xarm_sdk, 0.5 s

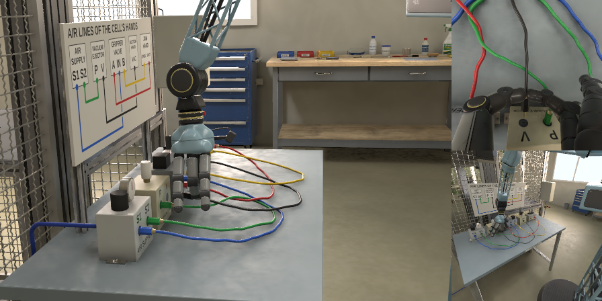R 768 86 57, -4 15 -99, 22 97 14, 0, tips 0 -13 158, 30 107 170, 0 9 161, -30 107 171. Base. Camera 874 1393 493, -13 -96 -24, -99 14 -2
arm.set_servo_cartesian([767.6, 86.0, 56.9, 172.0, -4.1, 168.0])
arm.set_gripper_position(0)
arm.move_thumb(0.0, -13.2, 158.2)
arm.move_index(30.3, 106.8, 170.1)
arm.move_middle(0.0, 9.1, 160.5)
arm.move_ring(-30.3, 106.6, 170.6)
base.move(0.0, 0.0, 0.0)

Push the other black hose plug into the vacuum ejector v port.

arm.set_servo_cartesian([770.9, 84.8, 55.8, 171.8, -3.9, 168.0])
arm.set_gripper_position(3)
arm.move_thumb(0.0, 1.3, 148.7)
arm.move_index(30.3, 103.3, 171.9)
arm.move_middle(0.0, -14.9, 143.6)
arm.move_ring(-30.3, 102.5, 172.3)
base.move(-0.1, 0.0, 0.0)
